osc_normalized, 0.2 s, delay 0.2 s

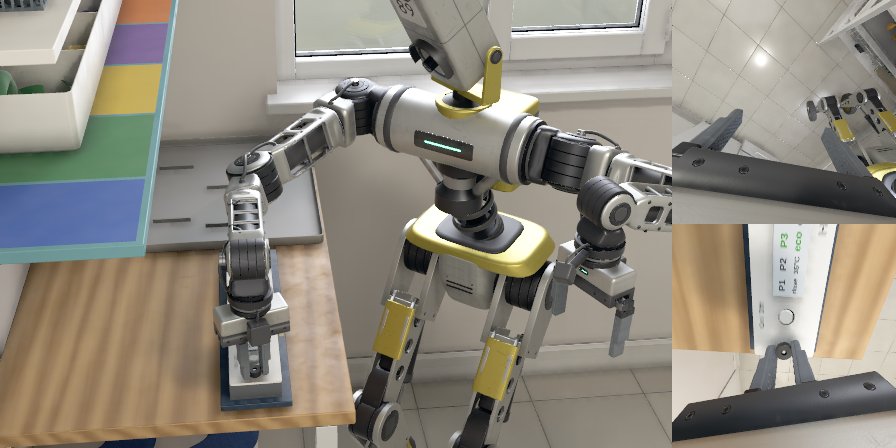R 577 -78 65, 0 0 -100, -83 56 0, 21. L 358 380 199, 0 0 -100, -42 -91 0, 110. Base. Camera 1553 739 1075, -72 -48 -51, -56 83 -1

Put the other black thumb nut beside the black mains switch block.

[0.000, 0.000, 0.000, 0.000, 0.000, 0.000, 0.35, 0.000, 0.000, 0.000, 0.000, 0.000, 0.000, -1.00, 0.000, 0.000, 0.000]
